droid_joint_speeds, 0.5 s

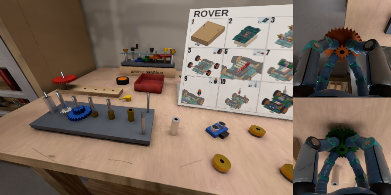R joints 40 128 -85 129 96 -40 -22, 185 -549 25, 0 0 -100, 85 52 0, 19, tips 0 -16 122, 16 0 122, 0 16 123, -16 0 123. L joints 60 83 -45 111 -84 97 -10, 416 388 154, 0 0 -100, 60 -80 0, 19, tips 0 16 123, 16 0 123, 0 -16 123, -16 0 123. Torso joints 403. Base. Head -5 31. Camera 167 -8 198, 85 -8 -52, -9 -100 0

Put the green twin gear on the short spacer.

[0.10, 0.19, 0.15, 0.07, 0.24, -0.21, -0.15, 0.96, 0.000, 0.000, 0.000, 0.000, 0.000, 0.000, 0.000, 0.000, 0.000, 0.000, 0.000, 0.000, 0.00, 0.00, 0.00, 0.00, 0.00, 0.00, 0.00, 0.97, 0.000, 0.000, 0.000, 0.000, 0.000, 0.000, 0.000, 0.000, 0.000, 0.000, 0.000, 0.002, 0.000, 0.000, 0.000, 0.000, 0.00, 0.00]
